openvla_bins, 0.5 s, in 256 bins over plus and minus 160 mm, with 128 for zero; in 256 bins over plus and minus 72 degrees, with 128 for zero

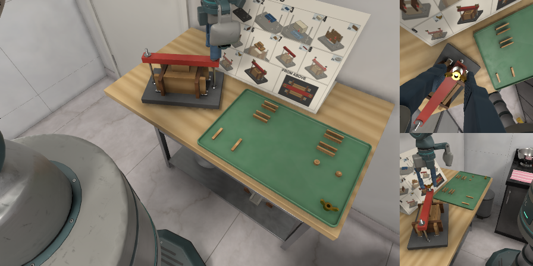R 46 -235 715, 5 60 80, 18 78 -60, 42. Camera 1412, -5 -60 -80

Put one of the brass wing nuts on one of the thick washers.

129 131 132 128 128 128 102
